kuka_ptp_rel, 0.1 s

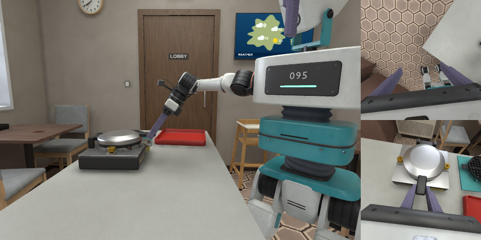R joints 125 93 -124 139 -125 92 -92, 383 -448 106, 41 -39 -82, -68 -73 0, 32. L joints 130 22 -95 62 -60 115 -134, 476 156 387, 0 0 -100, 0 -100 0, 128. Torso joints 334. Base. Camera 829 217 290, -67 -73 -15, -74 67 1

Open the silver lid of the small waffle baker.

R: PTP_REL {A1 0.37, A2 -0.07, A3 0.70, A4 -0.06, A5 0.82, A6 0.58, A7 -0.36}
R: GRIP(29.0)
